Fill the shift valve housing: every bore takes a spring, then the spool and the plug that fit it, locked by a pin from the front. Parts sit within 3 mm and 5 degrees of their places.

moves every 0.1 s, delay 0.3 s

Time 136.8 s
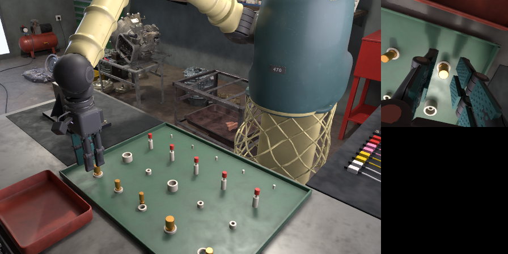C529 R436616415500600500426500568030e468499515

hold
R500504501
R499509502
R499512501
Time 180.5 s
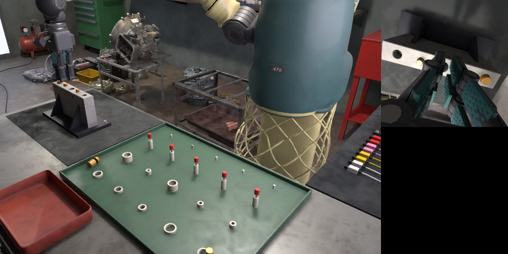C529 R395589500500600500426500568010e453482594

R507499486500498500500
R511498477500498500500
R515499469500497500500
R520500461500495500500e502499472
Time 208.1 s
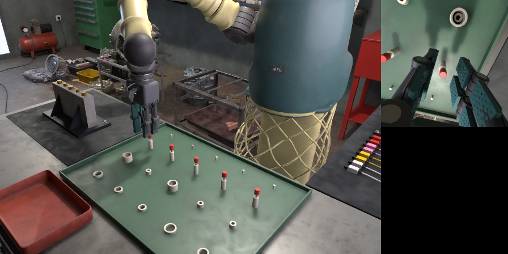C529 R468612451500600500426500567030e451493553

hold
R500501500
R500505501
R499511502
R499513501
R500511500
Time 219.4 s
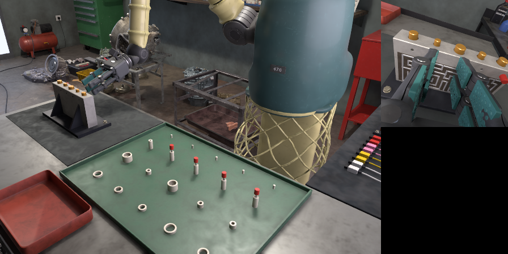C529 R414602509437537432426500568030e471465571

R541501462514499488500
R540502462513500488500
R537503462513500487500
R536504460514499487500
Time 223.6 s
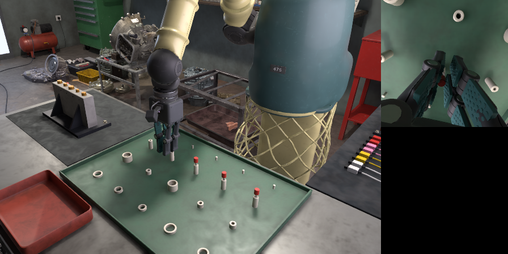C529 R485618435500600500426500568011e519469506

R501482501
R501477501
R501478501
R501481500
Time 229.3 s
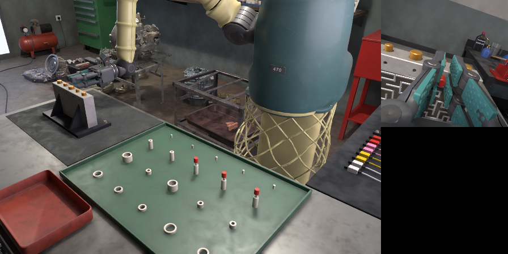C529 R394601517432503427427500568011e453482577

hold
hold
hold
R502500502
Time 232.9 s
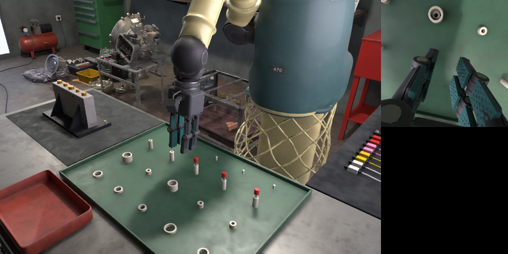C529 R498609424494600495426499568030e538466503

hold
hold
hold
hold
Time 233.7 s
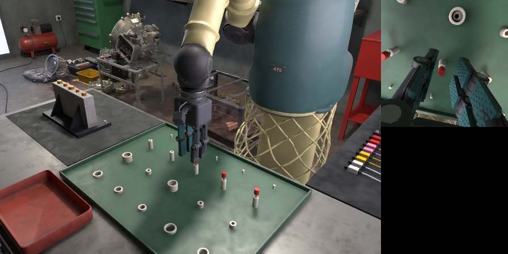C529 R503612419500600500426500568030e535470500

R500508500
R500504500
R500502500
hold
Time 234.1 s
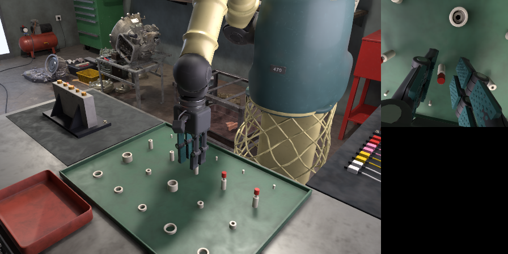C529 R503617419500600500426500568030e533473497

hold
R501499500500500500477
R501500500
hold
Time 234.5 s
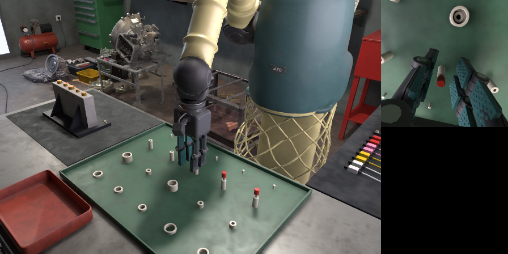C529 R503619419500600500426500568030e533474496

hold
hold
R500500500500500500496
R500498500
R500493499
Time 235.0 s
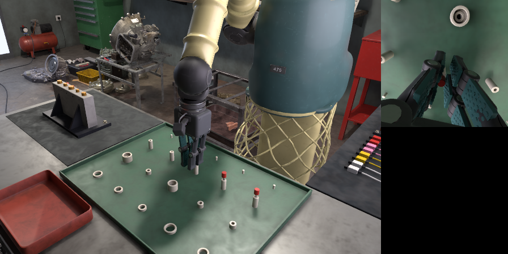C529 R503618419500600500426500568010e533474496

R500485499
R499477499
R499475500
R500478500
R500484501
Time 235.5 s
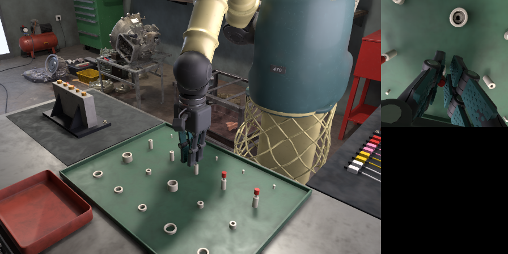C529 R503614418500600500426500568011e534472498

R500490501
R500494501
hold
hold
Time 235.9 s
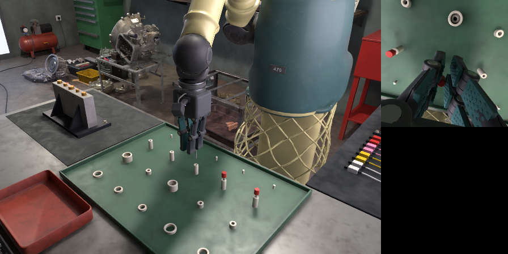C529 R502606419500600500426500568011e535468502

hold
R497500504499499501500
R492499509497498503500
R484497517494497505500
R477496525492496507500
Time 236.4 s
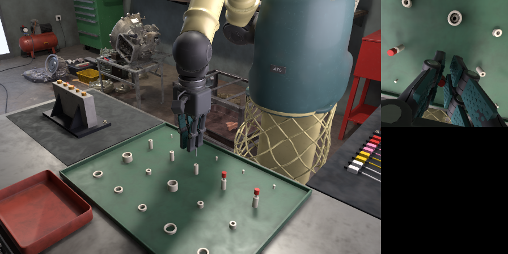C529 R502605419500600500426500568011e535467503

R471497533489494509500
R467498538487493511500
R466498541486494511500
R466497542485494511500
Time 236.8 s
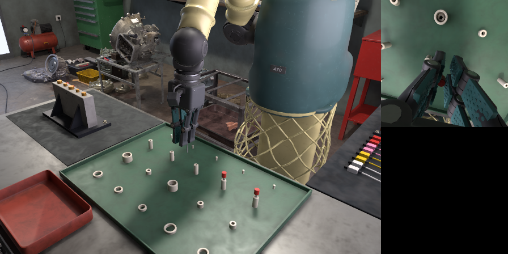C529 R496604426493599492423500564011e535462509

R466497542485495511500
R466498542485496510500
R465499541485497510500
R462499540485497510500
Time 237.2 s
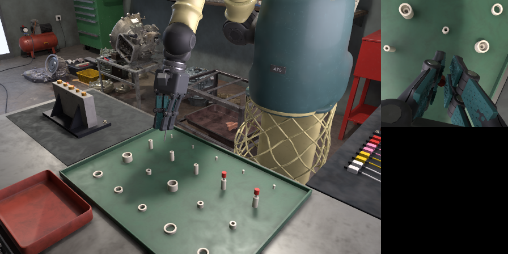C529 R481603443480593470417500556011e529453524

R461498540485498510500
R461497541484500509500
R463497542484501509500
R464499542485502510500
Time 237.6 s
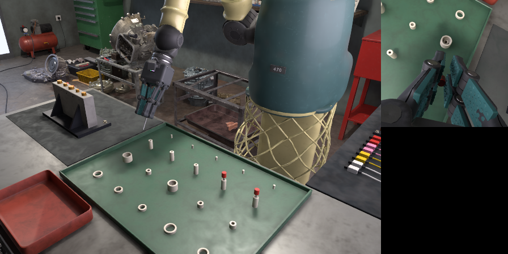C529 R465602461469580448414500551010e514450539

R464499540485503510500
R462499539484503510500
R461500540484504510500
R461501542485506511500
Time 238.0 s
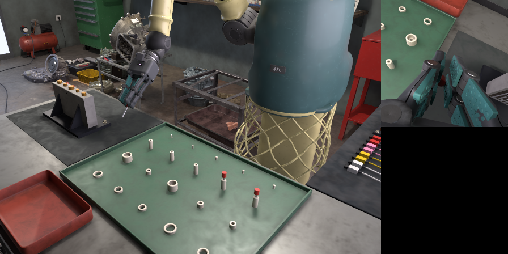C529 R449601479459561432414500551010e493454556

R463501542485507511500
R466501541485507511500
R467502538486507511500
R468502534488506510500
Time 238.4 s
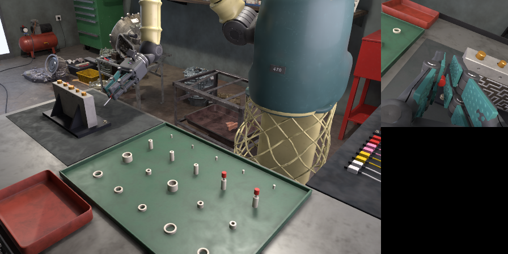C529 R433601497448537423417500556010e472464574

R473501527490505508500
R478499521492505507500
R484499511494504505500
R488499504497502503500
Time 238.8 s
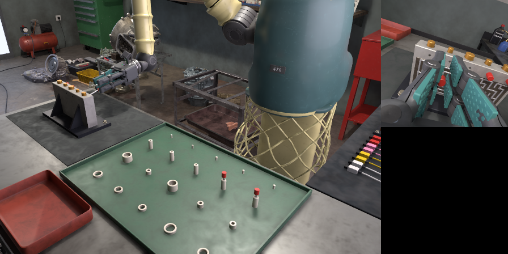C529 R418601513437512423423500563010e457478588

R494499500499501502500
hold
hold
R500500500
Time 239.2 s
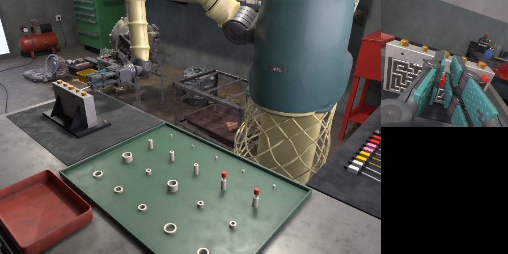C529 R411601519433501426426500567010e451485594

hold
R499501498498500501500
R499502498497500503500
R498502498
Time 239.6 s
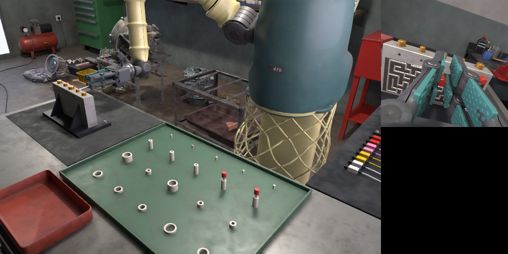C529 R410601519432500426426500568010e451485594

R498501499499500501500
R498499497
R496499495
R491499491
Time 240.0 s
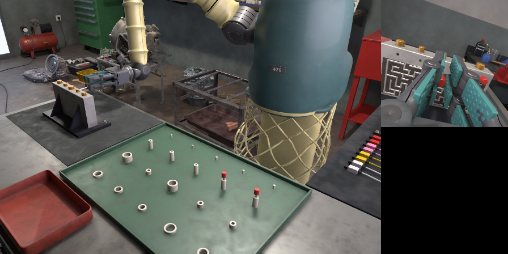C529 R409602518432496426426500568010e449488594

R488499488e499502499
R488499487
R489499487
R492499490
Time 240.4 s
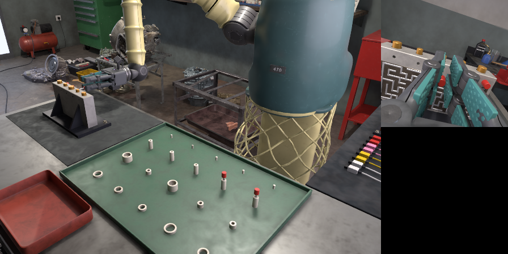C529 R406602516433496426426500567011e448489593

R495499494500500500500
hold
hold
R500499500500500500519
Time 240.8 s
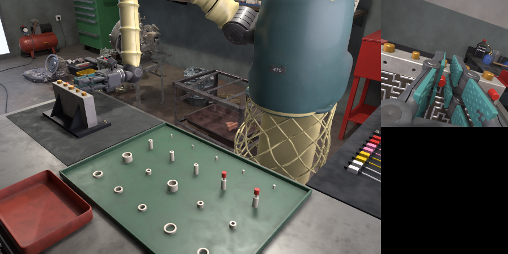C529 R402602511432496426426500568011e447490592

hold
hold
R500500499
R501500500
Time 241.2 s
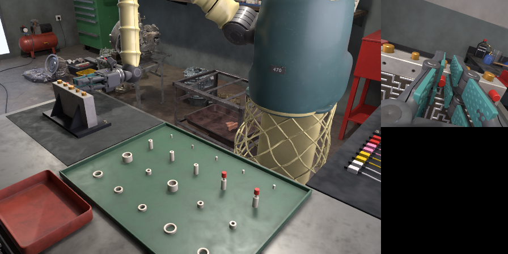C529 R402602511433496426426500567016e447490592

R505500504
R511500508
R518501505502498499500
R522502497504496497500
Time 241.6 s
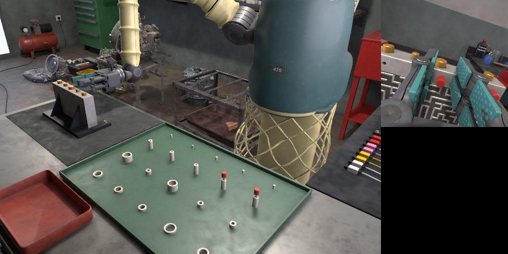C529 R402602511433496426426500567030e447490592

R525500484506493495500
R528499473509491493500
R531500467511490492500
R536503465512489492500e522474474
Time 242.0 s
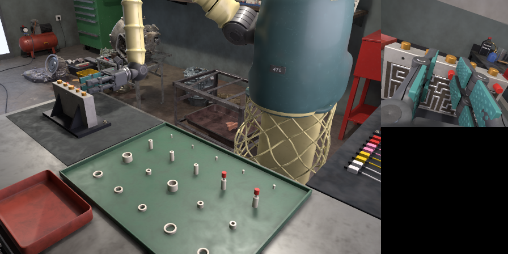C529 R410602511436501423423500564030e449487591

R538502464513489492500e526473473
R539500462514489492500
R541501460515489492500
R541502461515491493500
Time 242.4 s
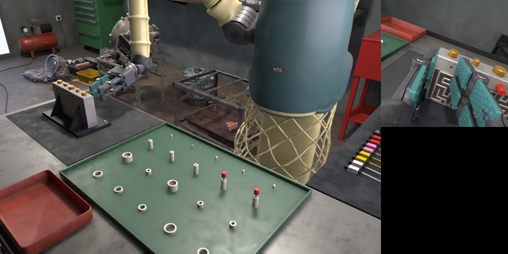C529 R424603497449521416415500552030e458477581

R540503463515492493500
R540503464515493494500
R539502464515494494500
R539501463515496494500
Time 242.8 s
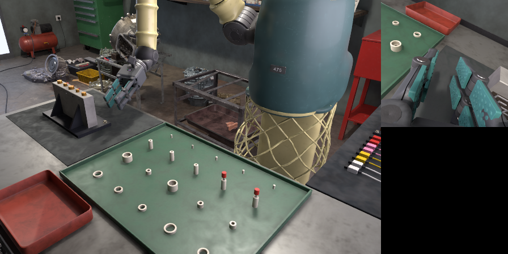C529 R441604480465544417408500539030e472466565

R539501463515498495500
R539502463515499495500
R540503461515500494500
R538502461515502495500
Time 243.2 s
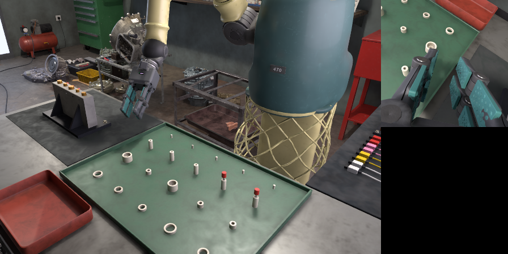C529 R458605464475564427405500533030e489458550

R537503461514503495500
R539503459514504494500
R539503460514506494500
R540502461514507494500
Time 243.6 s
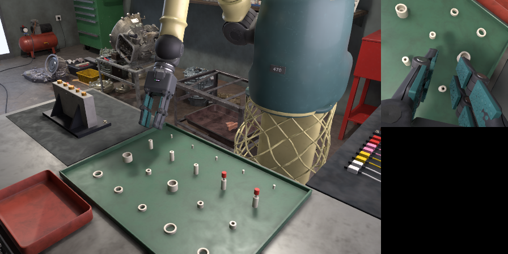C529 R475607447479580444406499534030e510454533

R540501461514508493500
R539502462514509492500
R538503463514510492500
R537503464513511492500
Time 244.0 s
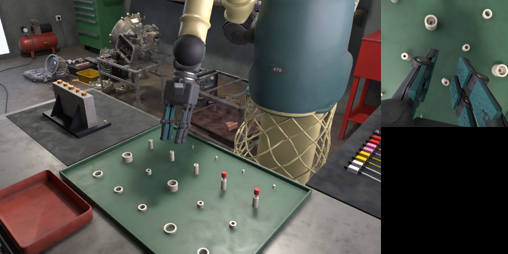C529 R493608430483592464410500543030e527457518

R535503466511511492500e509522472
R532504469510510492500e496523475
R525504476508508493500e487520481
R517503482506506494500e489516486
